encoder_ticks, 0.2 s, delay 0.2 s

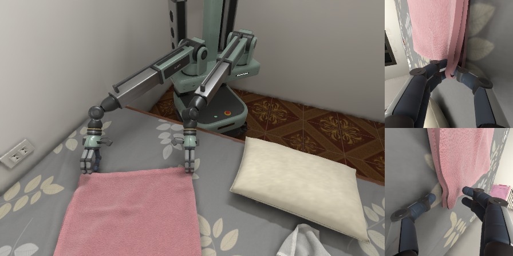R joints 65 84 227 42 -48 -60, 494 -834 44, 70 -33 -63, 58 -24 78, 49, tips 0 -34 146, 12 33 146, -12 33 147. L joints -52 83 265 -38 -39 49, 652 -439 36, 74 -31 -60, -55 23 -80, 1, tips 0 12 146, 12 -7 148, -12 -4 148. Torso joints 197. Camera 1068 -611 775, -63 28 -73, 39 92 1
2787,2999,227,2521,1498,1365,49,0,-34,146,12,33,146,-12,33,147,1461,2988,265,1621,1602,2604,1,0,12,146,12,-7,148,-12,-4,148,197

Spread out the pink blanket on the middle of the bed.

2769,3000,239,2500,1504,1412,50,0,-35,145,12,33,146,-12,33,147,1461,2989,266,1622,1600,2602,0,0,14,144,12,-14,145,-12,-13,145,197
